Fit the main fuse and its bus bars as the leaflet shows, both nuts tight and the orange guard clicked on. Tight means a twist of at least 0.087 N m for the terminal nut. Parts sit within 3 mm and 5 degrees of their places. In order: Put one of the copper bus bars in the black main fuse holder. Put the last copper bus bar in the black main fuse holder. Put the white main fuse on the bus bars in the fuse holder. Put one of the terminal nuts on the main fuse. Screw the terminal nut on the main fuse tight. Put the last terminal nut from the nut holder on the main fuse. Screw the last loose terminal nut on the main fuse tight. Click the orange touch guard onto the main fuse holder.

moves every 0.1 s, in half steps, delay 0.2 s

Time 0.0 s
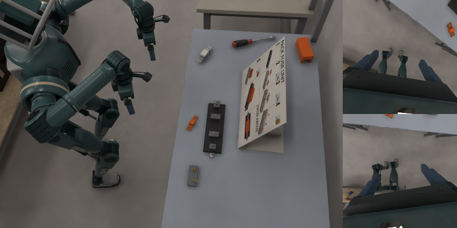C559 R440768426500600500515500401110e385720376 L454789505500600500516500401110e410746565

hold
B501501498
B505503491
B510506482
B515509473
B520512464
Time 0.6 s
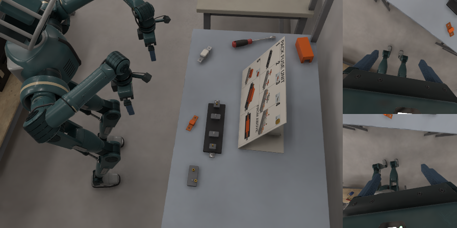C559 R440768425500600500513500401110e383720376 L457789504500600500513500401110e414746565

B525514456
B529516449
B533518442
B536520435
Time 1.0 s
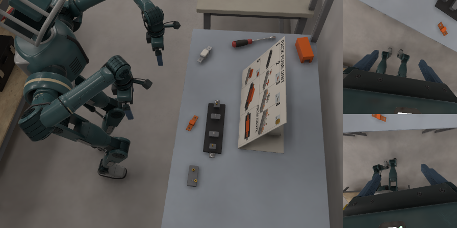C559 R441768419500600500500500400110e378720378 L468789495500600500500500400110e434746561

B539521430
B541522427
B544523424
B545523422
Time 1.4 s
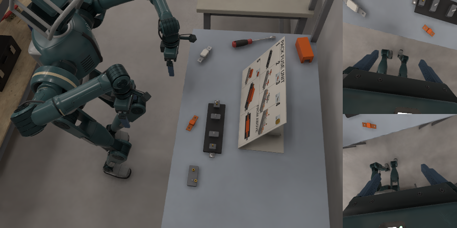C559 R440768410500600500478501402110e371720382 L483789478500600500479500402110e464746550

B546523420
B545523420
B544523422
B543523424
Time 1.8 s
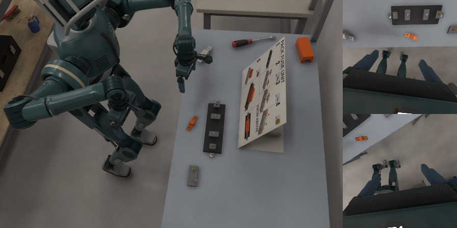C559 R438768399500600500455501411110e363720389 L496790455500600500456500410110e494746529

B541522427
B539521430
B536520436
B532518442
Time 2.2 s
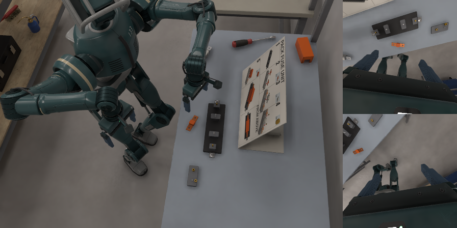C559 R433768390500600500436501423110e358720398 L502790431500600500436500423110e518746504

B529516449
B525514456
B521512463
B516509471
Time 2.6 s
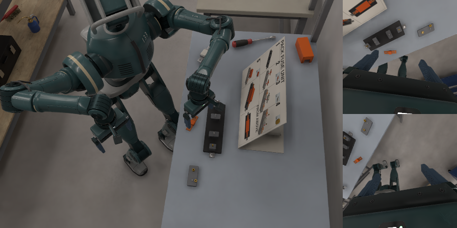C559 R428768384500600500424501435110e356720404 L503790413500600500425500434110e530746483

B511506480
B505503489
hold
hold
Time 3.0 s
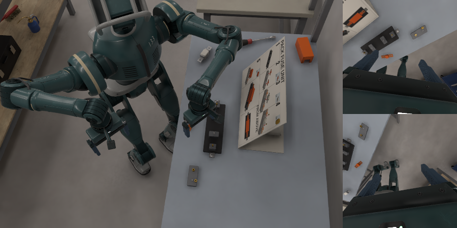C559 R426768382500600500420500440110e355720406 L503790406500600500420500439110e534746473

hold
hold
L510506525502496500460
L524514555503490503460
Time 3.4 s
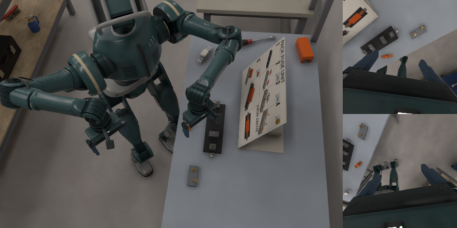C559 R426768382500600500420500440110e355720407 L502790406500600500421500439110e534746474

L537520585505484505460
L544524607507480506460
L550528619508478508460
L555530624508478508465
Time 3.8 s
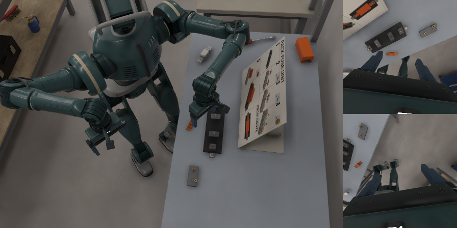C559 R426768382500600500420500440110e355720407 L510794424497600503428500431079e546748488

L555530622508478508500e547522622
L551530621508478508500e534522625
L549532623508478508500e524530633
L549536623508478508500e510534638
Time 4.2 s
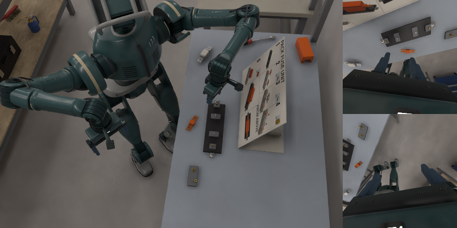C559 R426768382500600500420501440110e355720407 L521800451490599507441499420044e557754515

L553532622508478510500e494532636
L558526619506478510500
L563518616506478510500
L569512615506478510500
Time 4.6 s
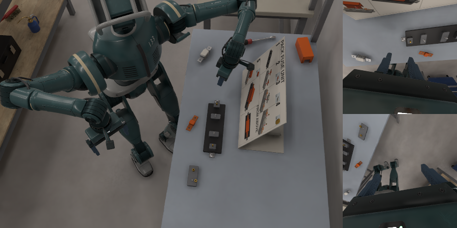C559 R426768382500600500420501440110e355720407 L533807477482598509455499411044e556762546

L574506612506478510500
L577500609506478510500
L576498613504478509500
L575498615504478509500e448516562
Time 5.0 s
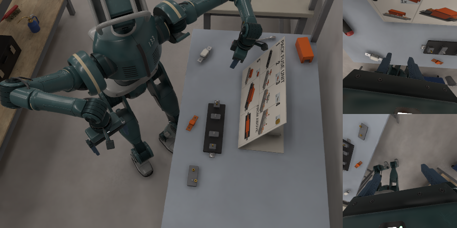C559 R426768382500600500420501440110e355720407 L548809502472596508471499404044e546767570

L572496610504478509500e461516542
L573496606504478509500
L578500603504478511500
Re500500500 L584510594502474511500e500480502
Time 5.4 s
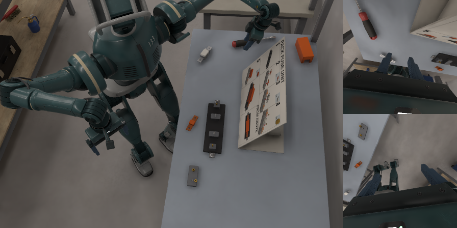C559 R426768382500600500420500440110e355720407 L564808526464593504488500401044e536770581

L593530549501472513500
L602552496501472513500
L597564449500474510500
L582570423500476508500
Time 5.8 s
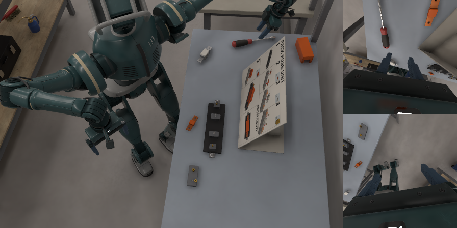C559 R426768382501600500420500440110e355720407 L584814537455589495509499400044e542767575

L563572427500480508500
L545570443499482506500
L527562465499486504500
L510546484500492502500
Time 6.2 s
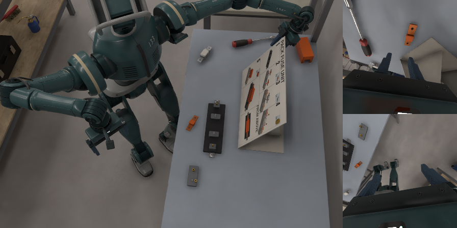C559 R426768382500600500420500440110e355720407 L598830523449585487525500403044e555772553

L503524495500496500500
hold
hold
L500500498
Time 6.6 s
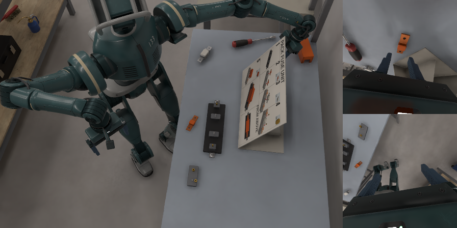C559 R426768382500600500420500440110e355720407 L599836521449585485529501404044e556774548

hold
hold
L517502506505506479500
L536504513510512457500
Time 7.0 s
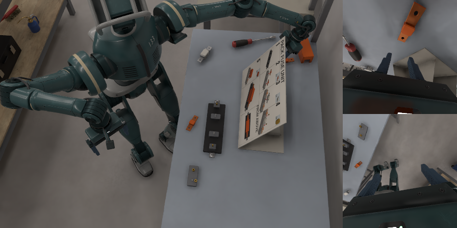C559 R426768382500600500420500440110e355720407 L599836521449585485529500404044e556774548

L546504515513516447500
L548504514511516445500
L540502512509512453500
L531500507507510463500
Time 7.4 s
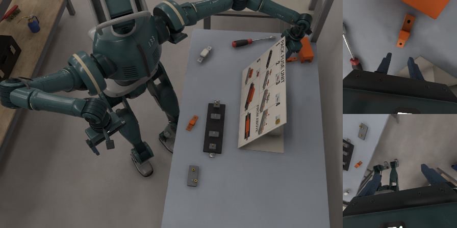C559 R426768382500600500420500440110e355720407 L609837524482598497519500402044e552770559

L518500502503506480500
hold
hold
L500500502500500500500
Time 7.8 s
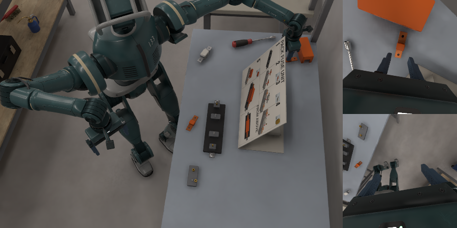C559 R426768382500600500420500440110e355720407 L613837525500600500514500401044e550770564

L501502502
L512514503
L521528505
L521536505
L515538506
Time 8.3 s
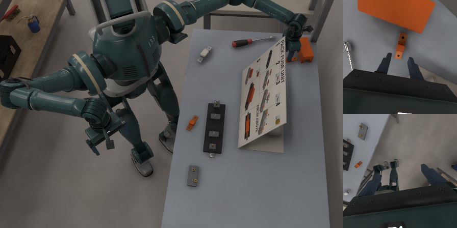C559 R426768382500600500420500440110e355720407 L615839526500600500514500401044e551770561

L508532502
L504522501
hold
L500502500
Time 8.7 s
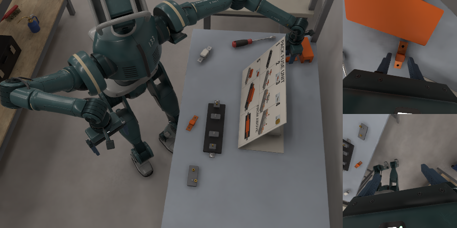C559 R426768382500600500420500440110e355720407 L618847526500600500514500401044e552772558

hold
L500500500
L500500500500500498460
L500500500500500500460
L500502500500500500460
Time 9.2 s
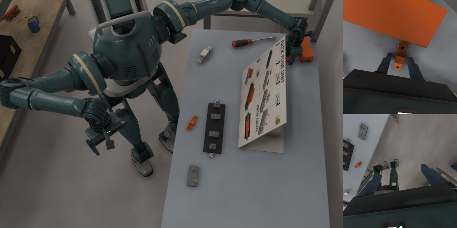C559 R426768382500600500420500440110e355720407 L618847527500600500514500401044e552772558

L500502498500500500467
L500500500
hold
hold
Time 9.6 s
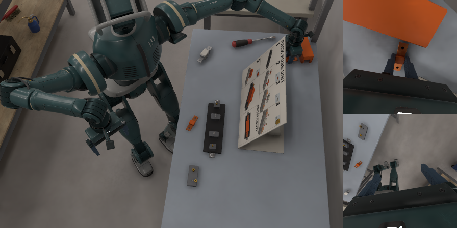C559 R426768382500600500420500440110e355720407 L618847526500600500514500401024e552773558

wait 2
L500472500
L496440501
L481412510
L464400520
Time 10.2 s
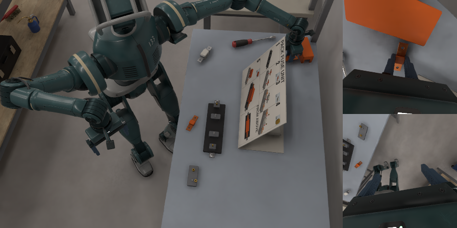C559 R426768382500600500420500440110e355720407 L618841527500600500514500401024e551771560

L435416538
L407440552
L389454552e419496596
L381460541e416504585
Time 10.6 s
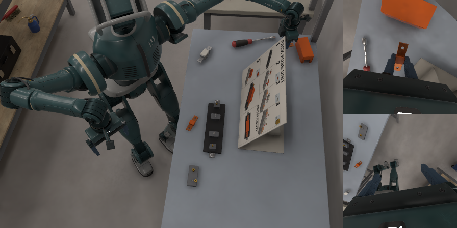C559 R426768382500600500420500440110e355720407 L604823534501600500514500401024e541767576

L377464516e423504566
L378468487e437502547
L385480456e465504525
L393492431
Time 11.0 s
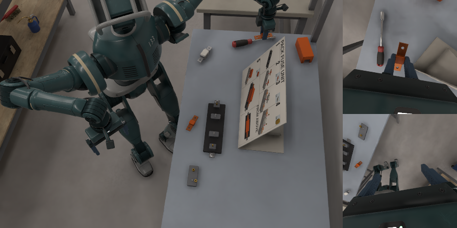C559 R426768382500600500420500440110e355720407 L578815538501600500514500401024e524767591

L405496416
L412496405
L429498393
L449500385
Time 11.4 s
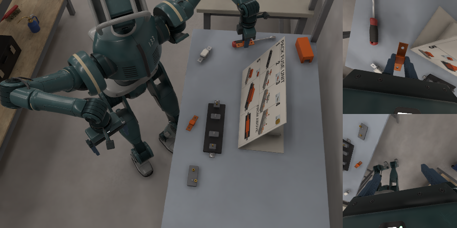C559 R426768382500600500420500440110e355720407 L556813521501600501514501401024e527767589

L471500388
L488500405
L497500427
L504498450
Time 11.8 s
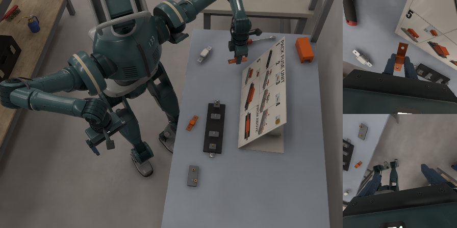C559 R426768382500600500420500440110e355720407 L549813497500600501514501401024e545767571

L504498474498500500500
hold
hold
hold
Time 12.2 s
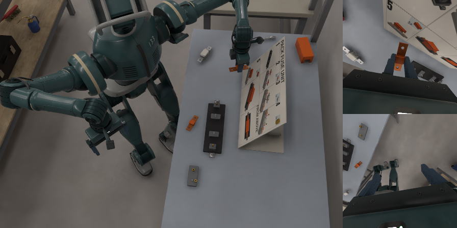C559 R426768382500600500420500440110e355720407 L550812491500600500514500401024e549767565

hold
B500497503
B502491507
B503485511
B504480516
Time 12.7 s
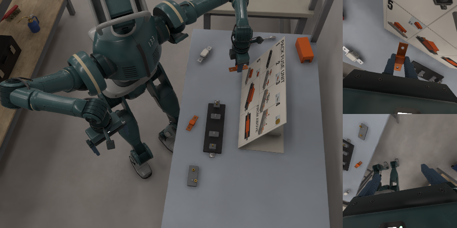C559 R426768381500600500421500439110e355720405 L549813491500600500515500401024e547767565

B506475520
L500500500 B507472523
B507469525
B508466527
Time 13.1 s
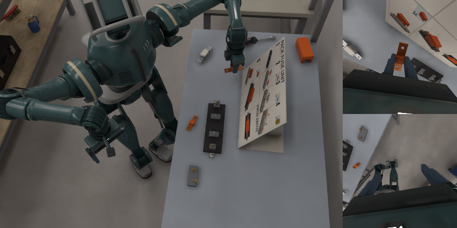C559 R426768373500600500424500434110e354720392 L542813489500600500521500402024e536767564

B508465528
B508465528
B508467526
B507469525
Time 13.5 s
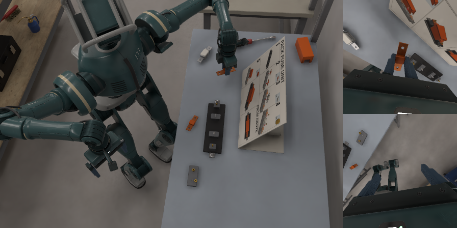C559 R427768360500600500430500428110e354720374 L533813487500600500529500404024e521767560

B506473522
B505477519
B505481516
B504486512
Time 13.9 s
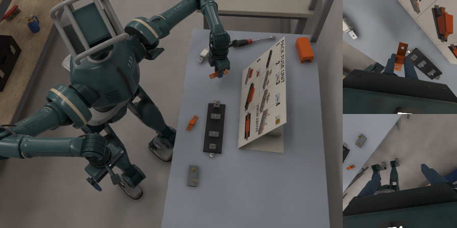C559 R429768351500600500436500424110e355720359 L526813484500600500536500407024e508767557

B502491507
hold
hold
hold
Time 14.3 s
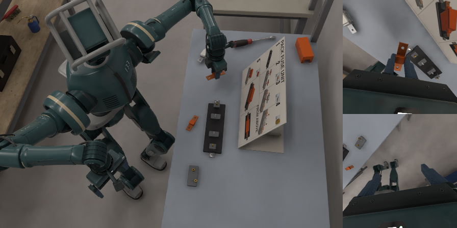C559 R430768347500600500437501422110e355720354 L523813483500600500538500407024e504767555

hold
hold
hold
hold
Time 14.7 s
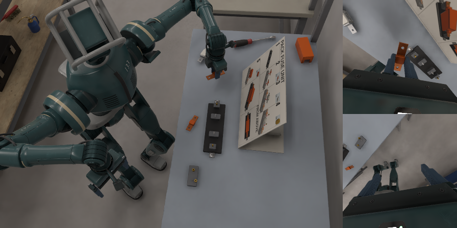C559 R430768348500600500437500422110e355720354 L523813483500600500538500407024e504767555

L501516478500476500500
L501532453500448500500
L501544434500430500500
L501550426500418500500
L499552426498416500500
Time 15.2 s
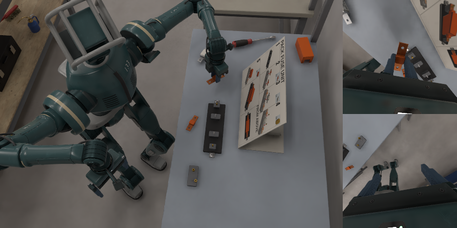C559 R430768347500600500437500422110e355720354 L524819474500600501567500425024e511769548

L500552432498420500500
L501548453500436500500
L500540475500454500500e511506478
L500522492498476500500e503498497
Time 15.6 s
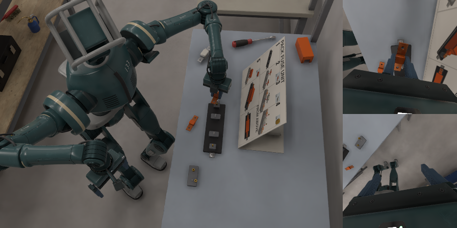C559 R430768347500600500437500422110e355720354 L524829461499600500595501469024e518774535

Le500500502
hold
L500498500500500500500
L499500498
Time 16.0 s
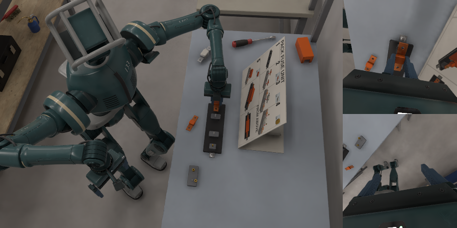C559 R430768348500600500437500422110e355721354 L524833459500600500599500484024e519774534

L499504487
L497508479500498500500
L497508479
L497508485
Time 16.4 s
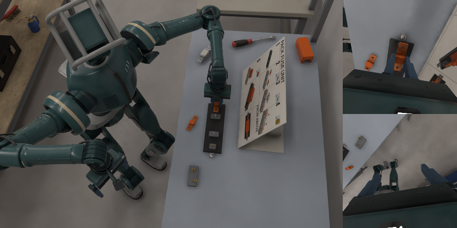C559 R430768348500600500437500422110e355721354 L523834457499600500599500485024e520774531

L499506494
hold
hold
hold
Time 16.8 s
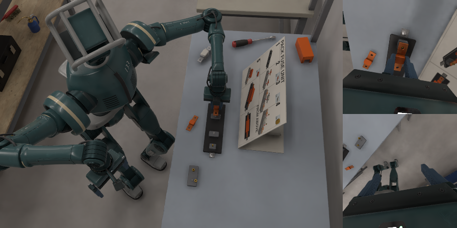C559 R430768347500600500437500422110e355721354 L523835455500600500599500485024e521775530

L500500500
L499502498
L499506498
L498510500
L500510500
L500510500
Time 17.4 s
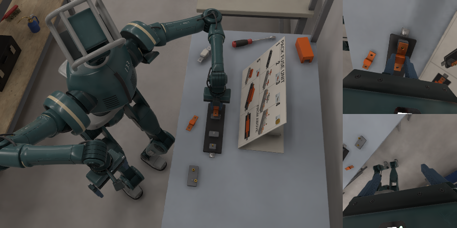C559 R430768347500600500437500422110e355721354 L523837454500600500599500486024e521776529

L498512500
L500512500
L500510500
L500510500
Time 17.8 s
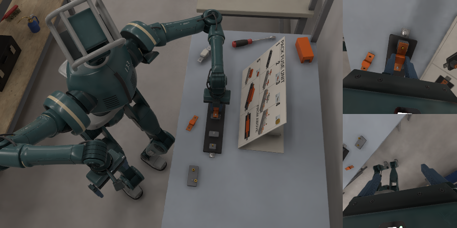C559 R430768347500600500437500422110e355721354 L523839454500600500599500485024e521777529

hold
hold
L500502500500500500514
L500502500500500500512
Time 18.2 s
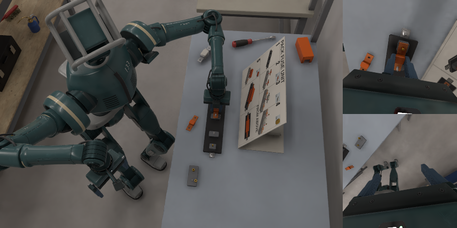C559 R430768347500600500437500422110e355721354 L523840454500600500599500485024e521777529

hold
hold
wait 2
L500476498500502500500
L495454497500506500500
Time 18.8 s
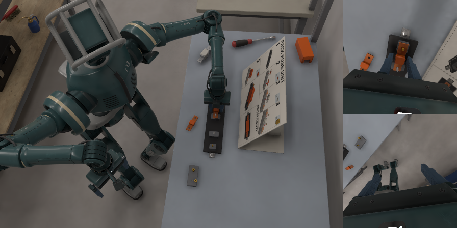C559 R430768347500600500437500422110e355721354 L523841454500600500599500485036e521777529

L466450486500516500500
L434458474500526500509
L408474462500528500500
L398492455500528500500
